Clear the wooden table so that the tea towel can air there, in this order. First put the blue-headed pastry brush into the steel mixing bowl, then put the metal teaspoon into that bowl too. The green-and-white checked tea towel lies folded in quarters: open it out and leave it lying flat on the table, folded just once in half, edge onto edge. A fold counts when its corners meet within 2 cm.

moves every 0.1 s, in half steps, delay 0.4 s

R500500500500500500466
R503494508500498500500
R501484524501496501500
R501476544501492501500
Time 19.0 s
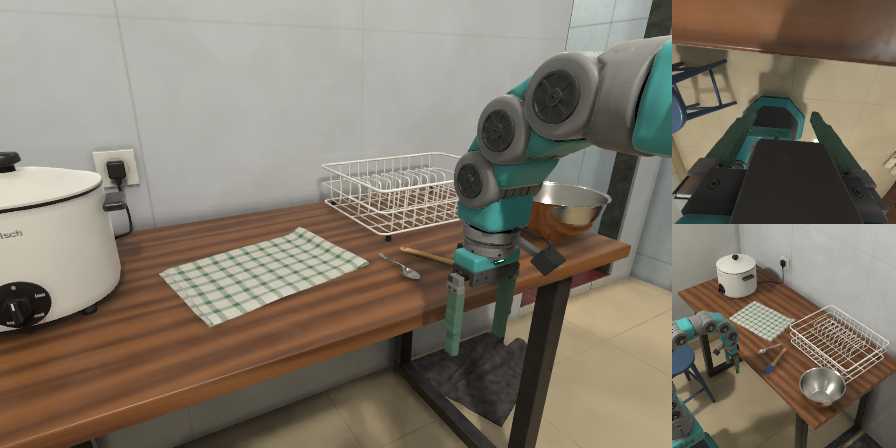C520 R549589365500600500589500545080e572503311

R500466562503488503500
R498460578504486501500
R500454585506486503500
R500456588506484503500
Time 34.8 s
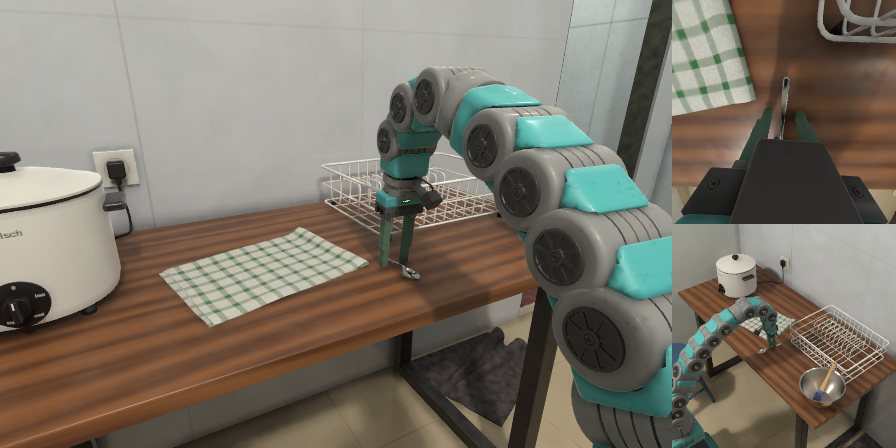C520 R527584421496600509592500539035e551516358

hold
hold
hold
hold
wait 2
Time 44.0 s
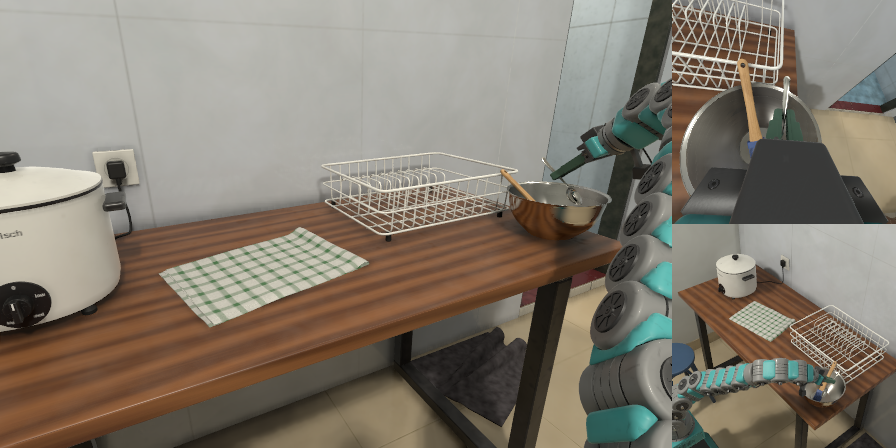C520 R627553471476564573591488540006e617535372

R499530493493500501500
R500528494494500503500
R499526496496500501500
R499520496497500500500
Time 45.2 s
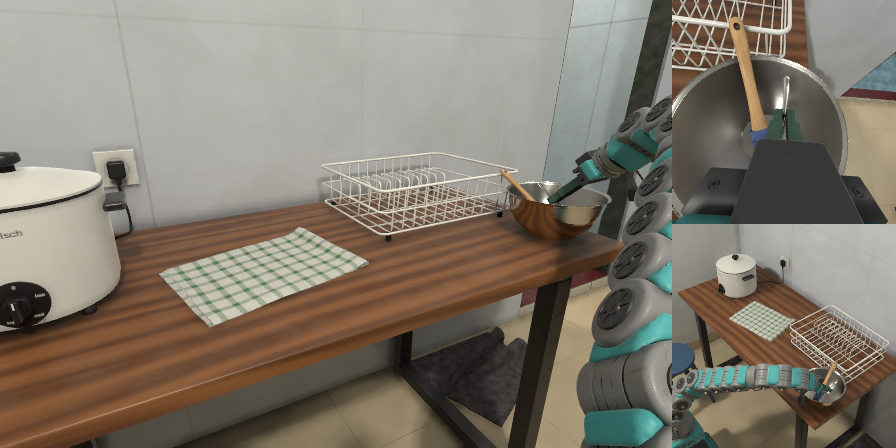C520 R627567469475570566591494541006e617537372

hold
R500498497
R501494496
R503480486
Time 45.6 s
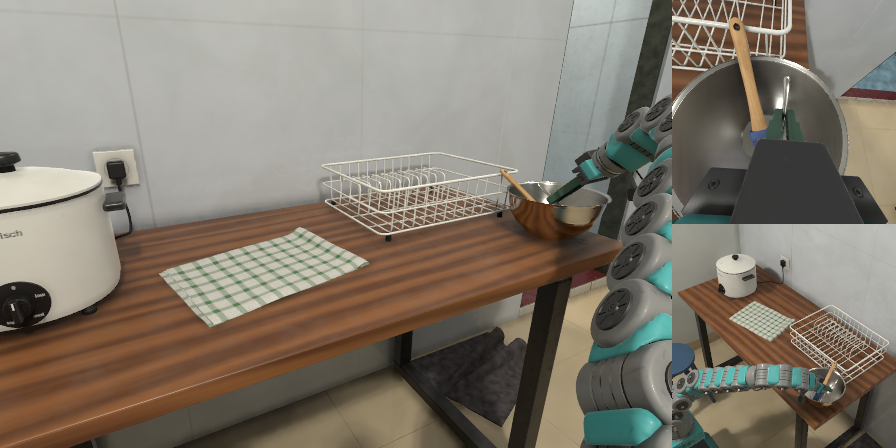C520 R627567469474571566591495541019e617537372

R499464473
R479452459499498499500
R456452450494498497500
R434464453493496499500
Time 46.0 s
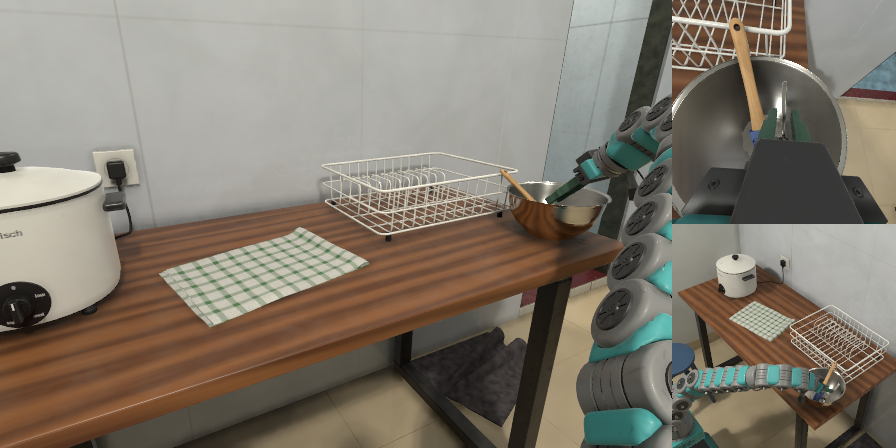C520 R627565468475571566591495541020e617536371

R424472457493496499500
R414482459492496497500
R407486457492496497500
R405488456494496497500
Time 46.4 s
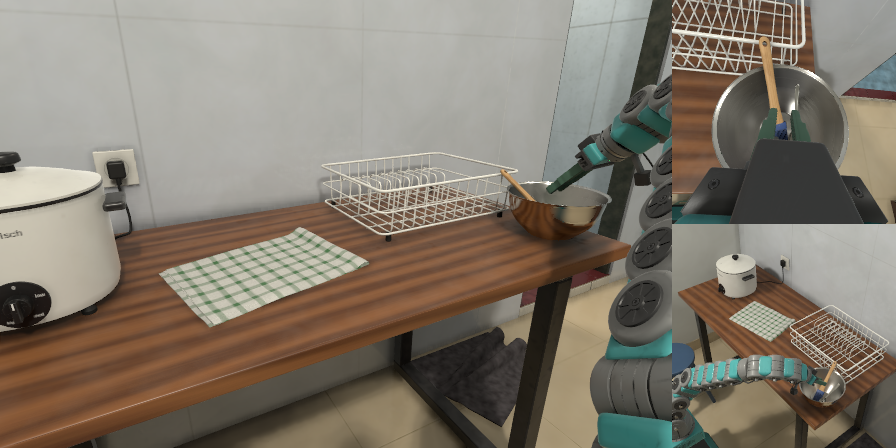C520 R616556458474573564590495543020e613524361

R403492456494496497500
R404498457492496497500
R401502457490494499500
R403504456490494499500
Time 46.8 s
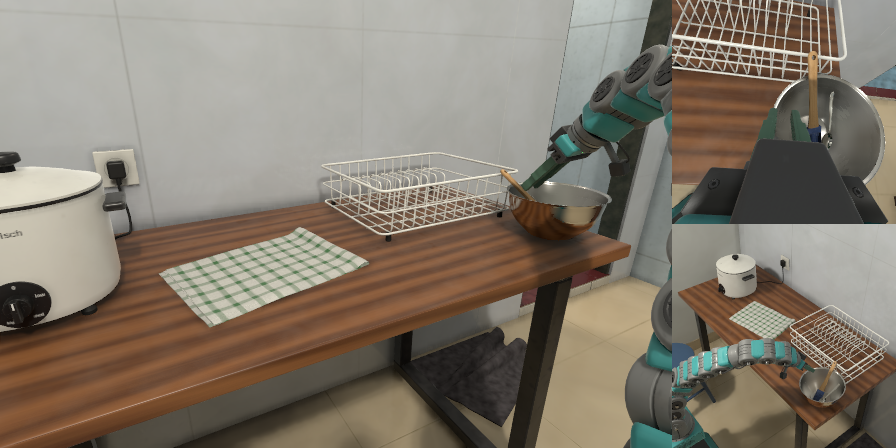C520 R598553450475576560589494545020e605514349

R403508456489494497500
R403506459492494497500
R401508457492494497500
R403510456492494497500
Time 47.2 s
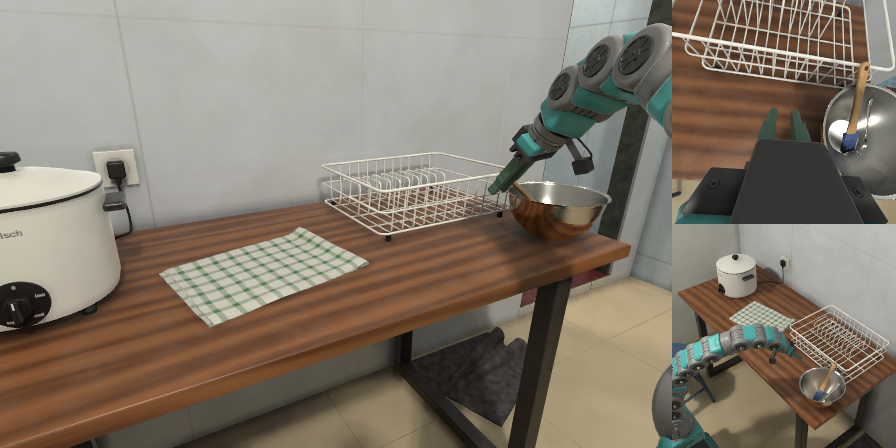C520 R577554441475580555588494548020e594508342

R404510457492496497500
R404510457492496497500
R405512459492494497500
R407512457493494499500
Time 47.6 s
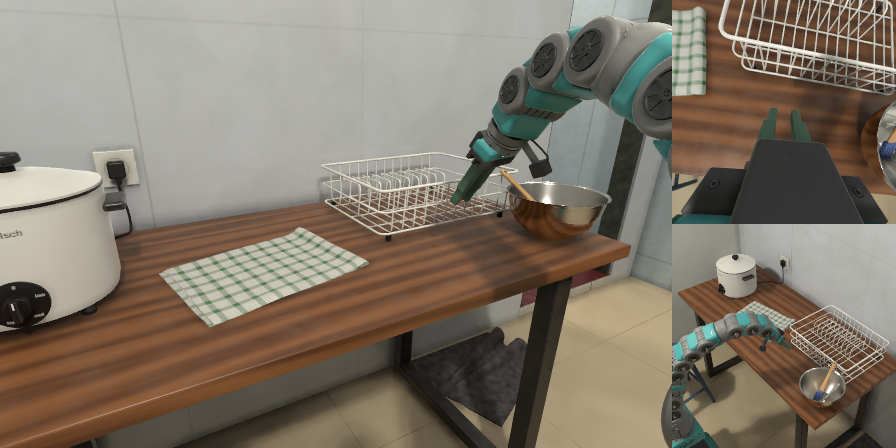C520 R555556432476584549586495551020e582504338

R405512456492496500500
R405510456490496499500
R404512457492494497500
R407512457492494497500
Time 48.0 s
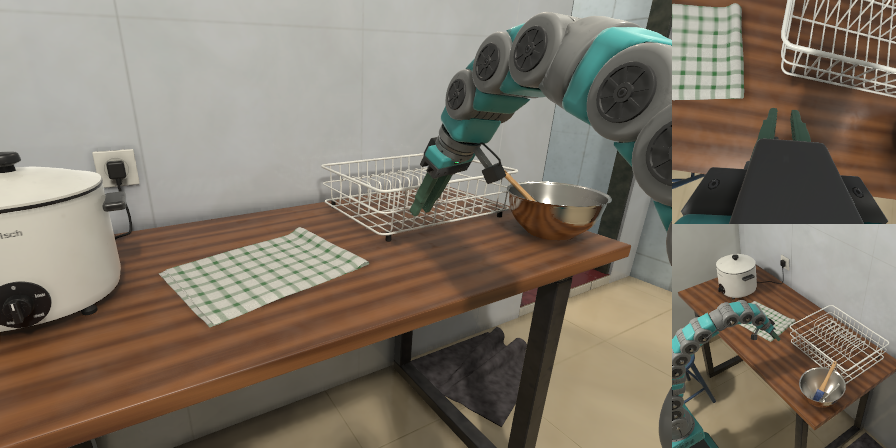C520 R531559422477587543584496554020e568503334

R407510457493496499500
R405508459493496499500
R407508457493494499500
R407512457492494497500
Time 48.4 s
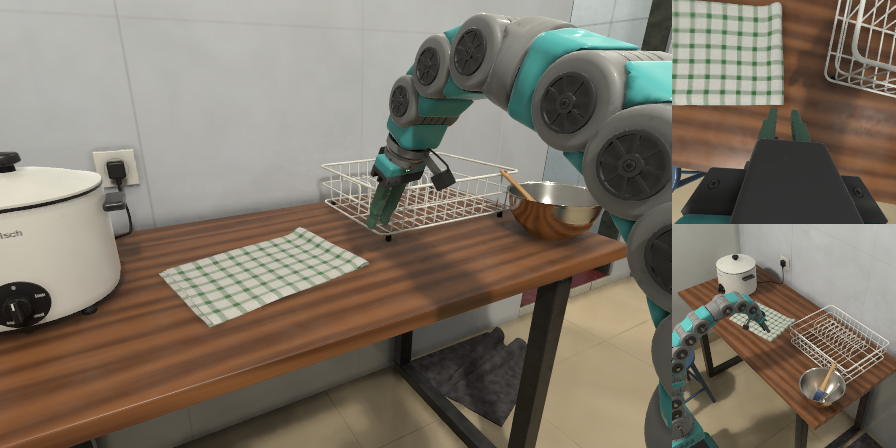C520 R513562413478590537582497557020e554504333

R405512459492496497500
R405512459492496497500
R410512457492494497500
R408516459492494497500
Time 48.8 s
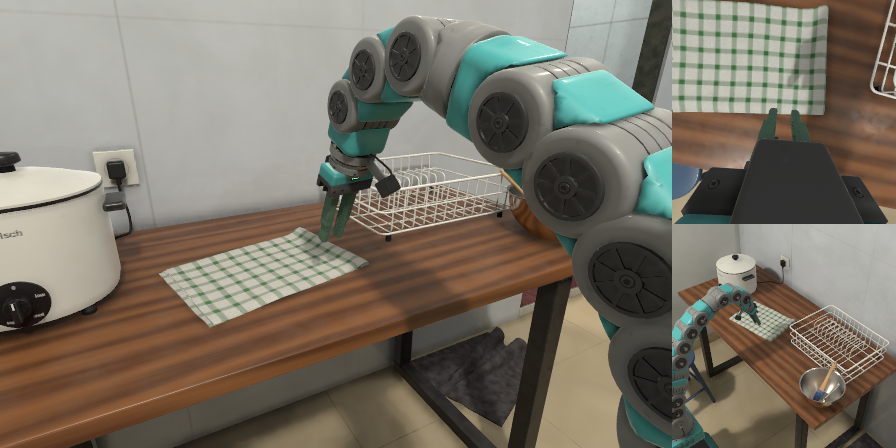C520 R489565403480593530580498560020e540507333

R411518459492496500500
R425522467494496500500
R446524477
R470516487
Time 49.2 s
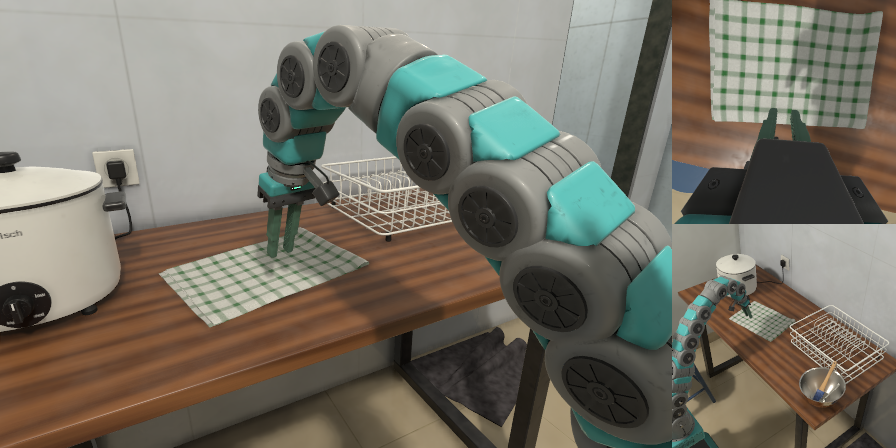C520 R470568395482595524578499562020e524512336

R492506494
hold
hold
hold
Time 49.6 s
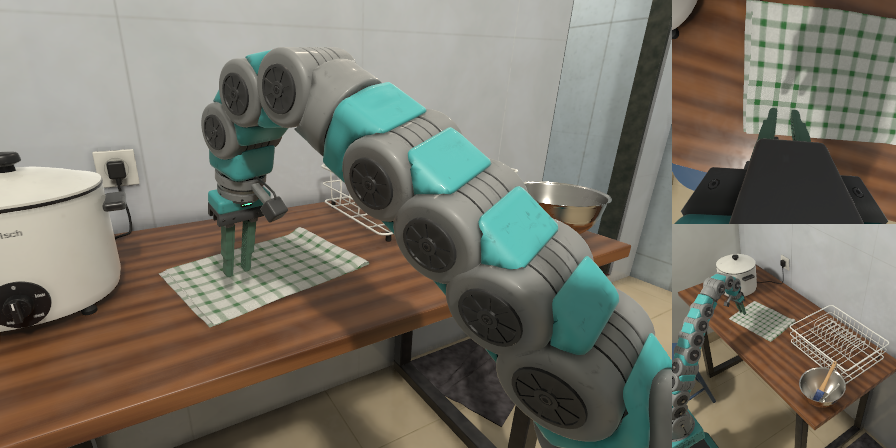C520 R457573390482596522577500564020e516518337

hold
R503498500
R504498501
hold
R504498501
hold
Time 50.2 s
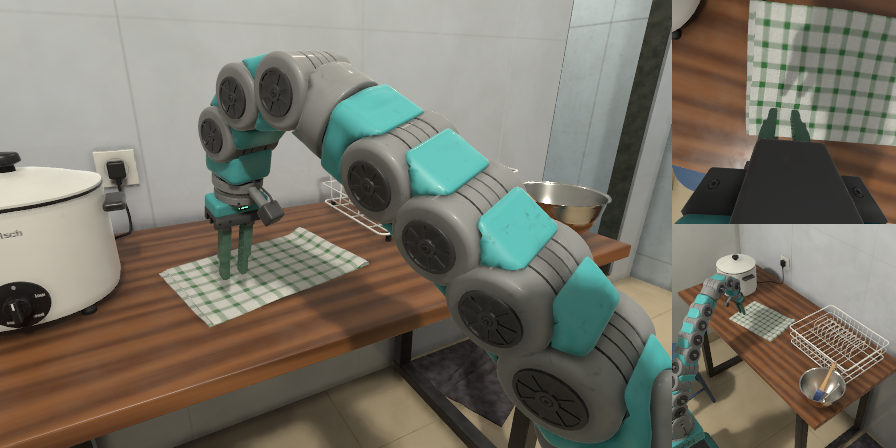C520 R457573390481596522577500564020e516517337

hold
R507512499497502497540
R510526499496502496540
R507528499496500496540
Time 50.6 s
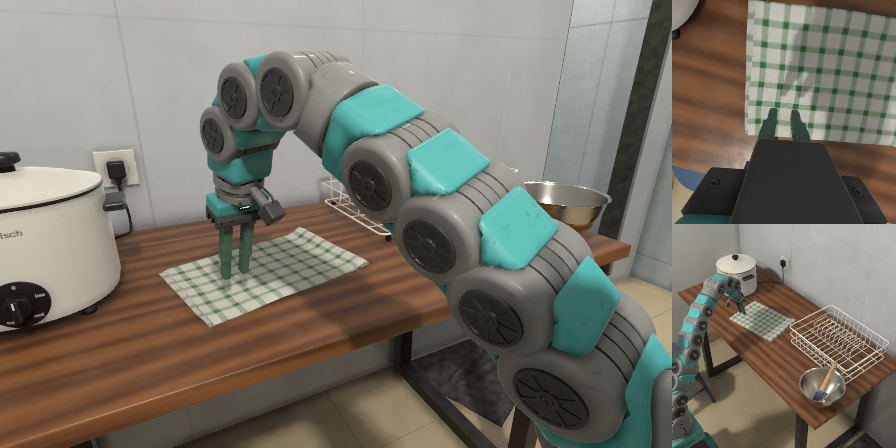C520 R458573390481596522577500564020e516517337

R506520497497500497540
R504516499499500499540
R503516500500500500540
R503516500500500500534
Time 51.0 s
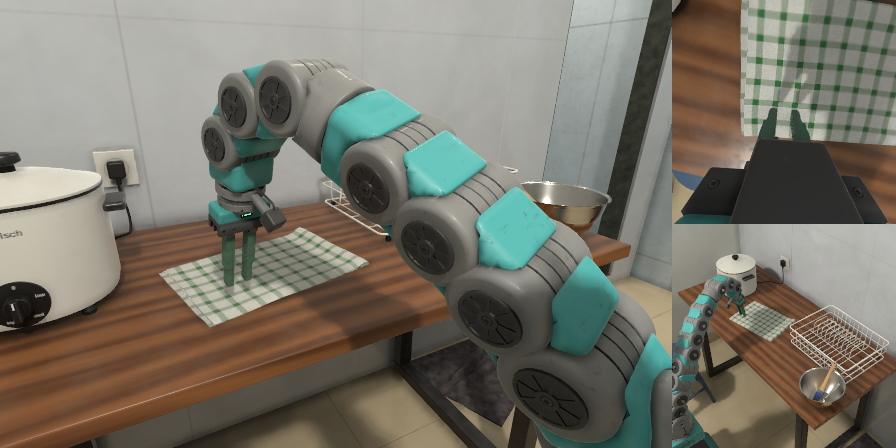C520 R459578390484597519578500563029e515519337

R503512500
R501506499
hold
hold
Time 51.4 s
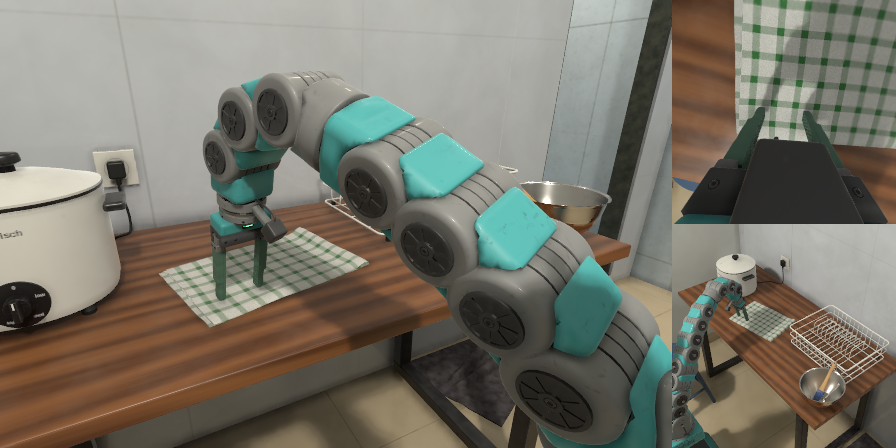C520 R459582390485597519578500563062e515519337

hold
hold
hold
hold
R503500500
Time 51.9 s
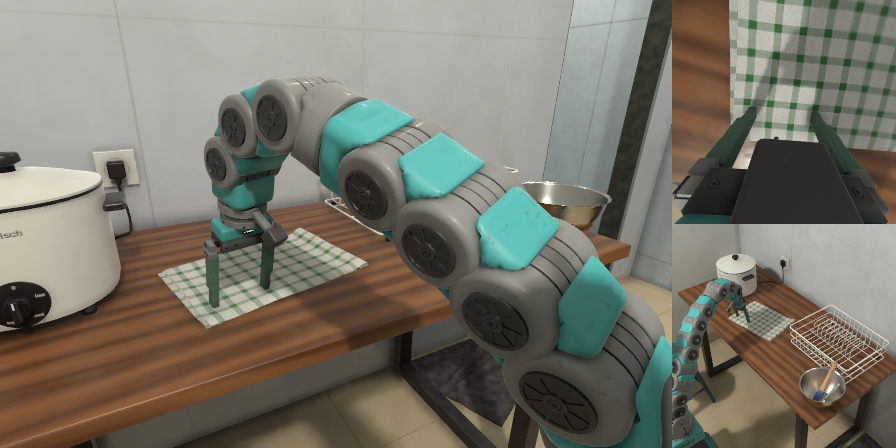C520 R459583390485597519578500563080e515519337

R501502496
R500504486500502500500
R496504473500506500500
R496502462500508500500
R494502455500508500500
R494504452499510499500
R492504452499510499500
R492502452500510500500
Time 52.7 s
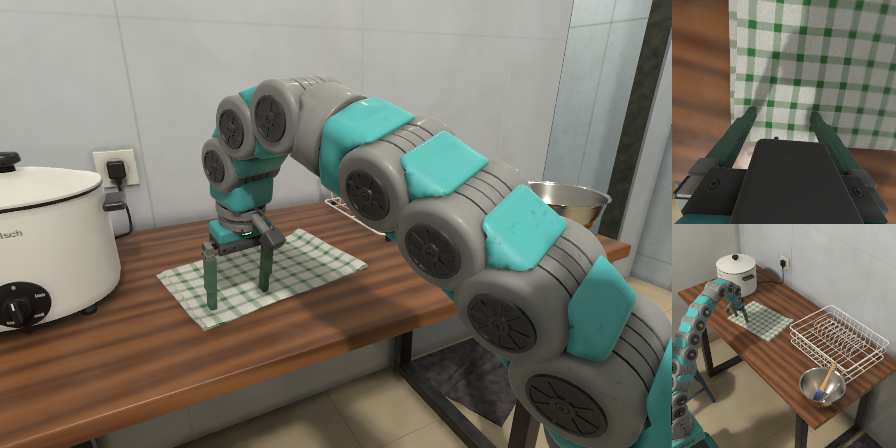C520 R458583386485597519579500561080e515518332

R492502452500510500500
R494502452499510499500
R494502452499510499500
R493502450499510499500
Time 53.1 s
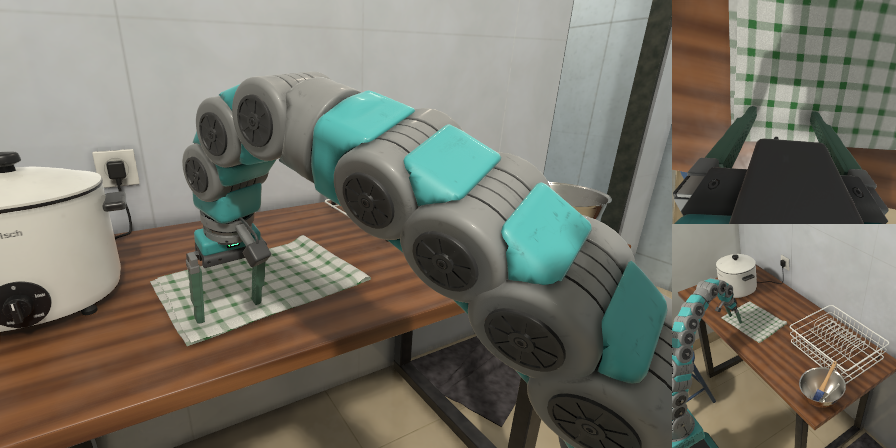C520 R456583376486597520583500555080e514516323

R493504453499510499500
R494504455500510500500
R494502460500508500500
R496502467499506499500
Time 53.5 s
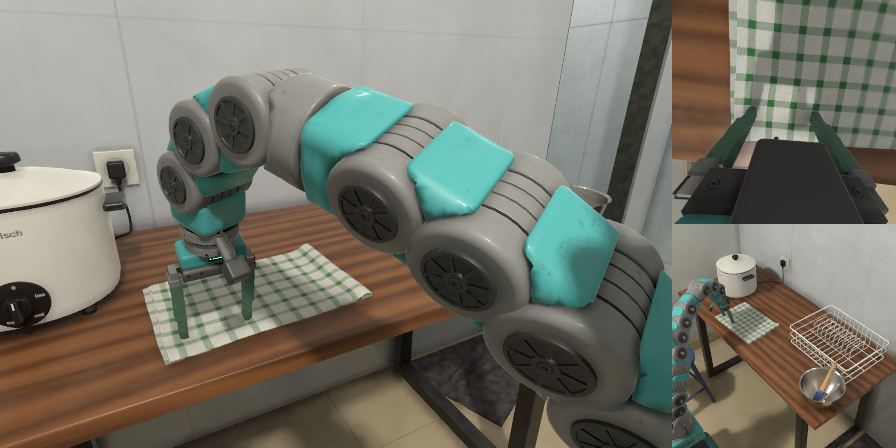C520 R455583366488597522587500549080e512516315

R497504480
hold
hold
hold
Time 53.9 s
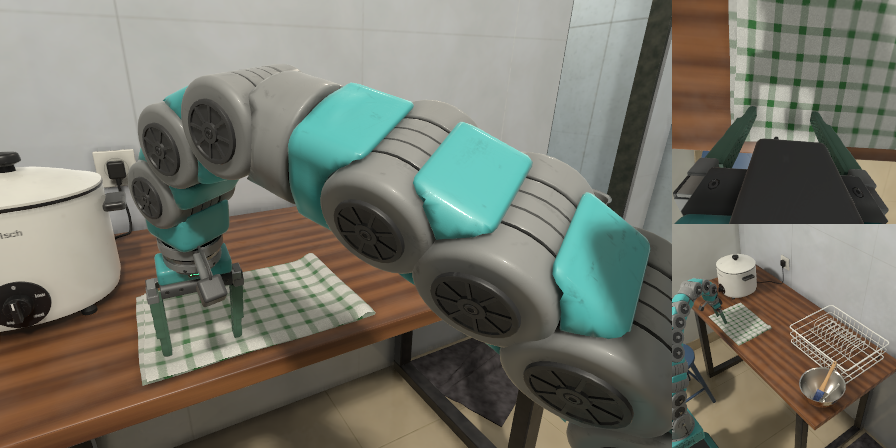C520 R453583357489597522590500543080e511515308

hold
R499482501500500500500
R490468504503500500500
R467470518510502501500
R442478532517506503500
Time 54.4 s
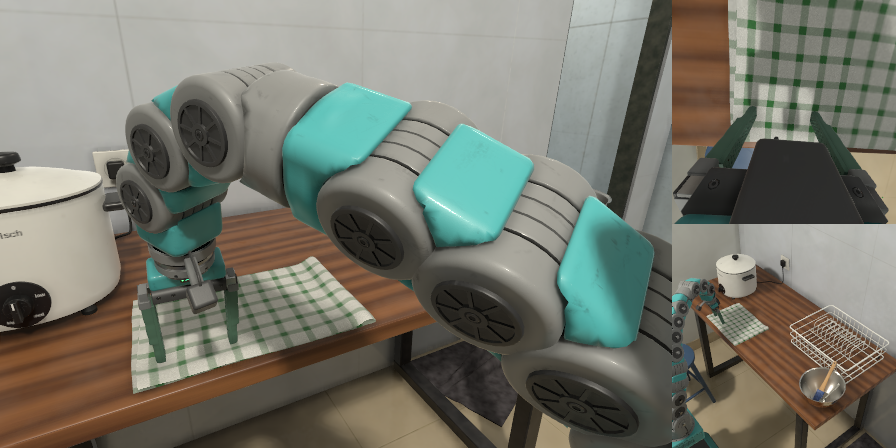C520 R453583356490597522591500542080e511515308

R429488539521506504500
R431494538521504504500
R441496531517504506500e453542521
R458498522514502506500e465528507
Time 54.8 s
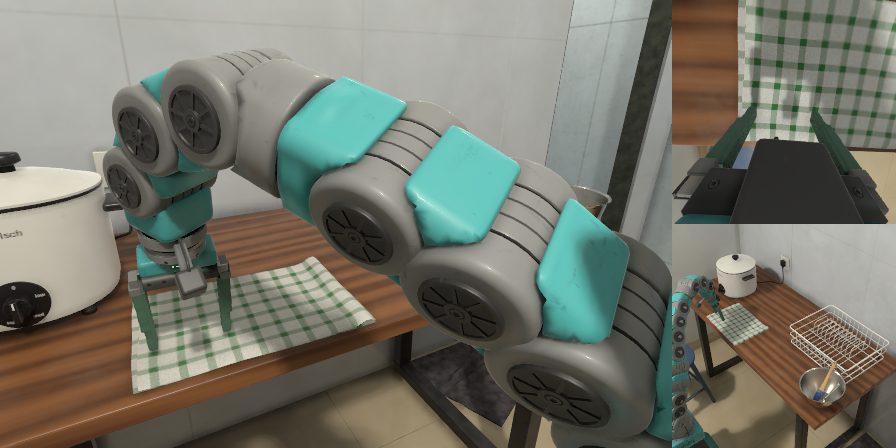C520 R445577360490595529592498540080e506518312

R479494510e483514500
R494498506
R501500501501500501500
hold
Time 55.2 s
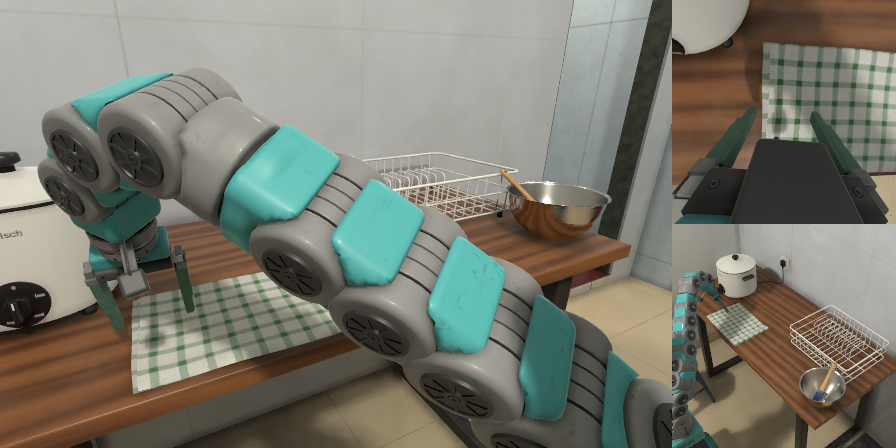C520 R432576366488590541593495537080e495527317

R503500500500500500472
R507512501497496500500
R513522504497494500500
R511518503497496500500
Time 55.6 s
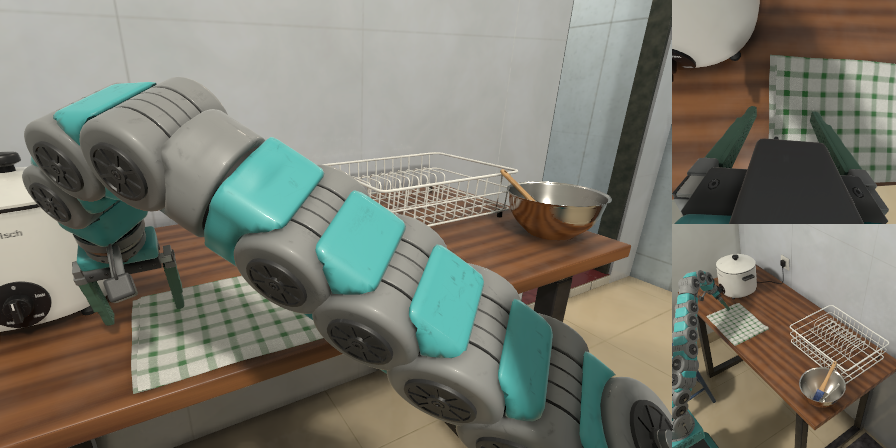C520 R431576367488590542593495537080e495527317

R507514501500498500500
R503512500
R503512497
R501508499
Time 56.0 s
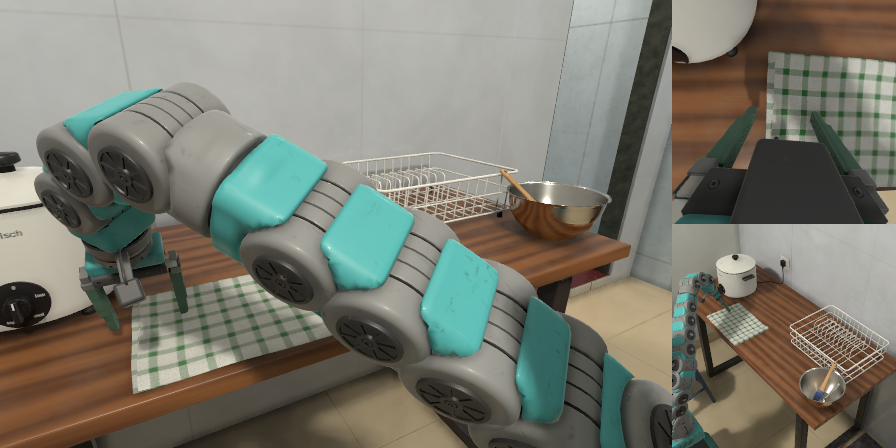C520 R433580368487591540592495539077e497526316

hold
hold
R501502499
R501504499
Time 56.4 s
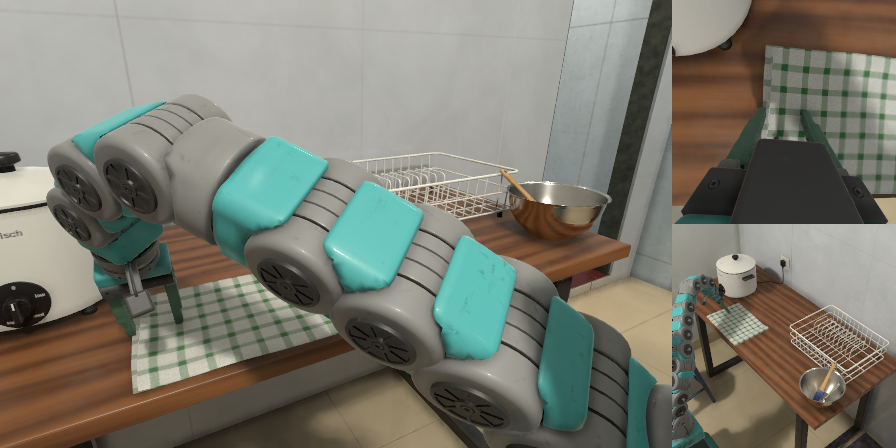C520 R433583368487590541592496540052e498526314

hold
R501506499
hold
hold
hold
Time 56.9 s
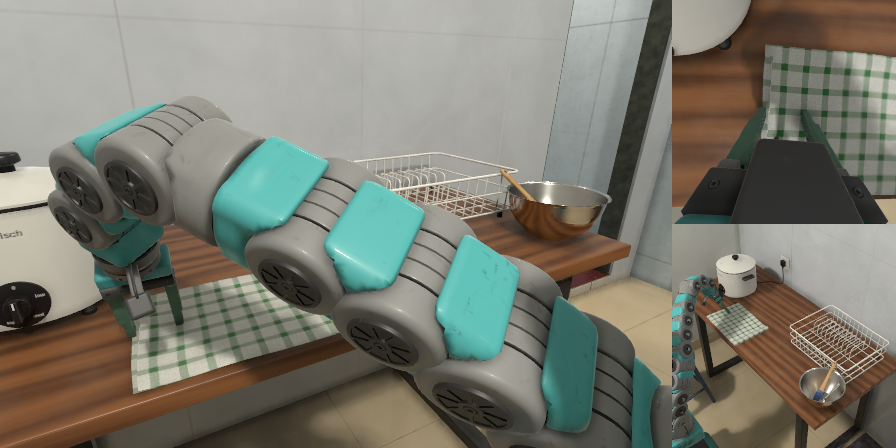C520 R433583368486590541592496540052e498525314

hold
R500504500499498499490
R500504500499498499490
R501504499500500497490
hold
R503504500500500497490
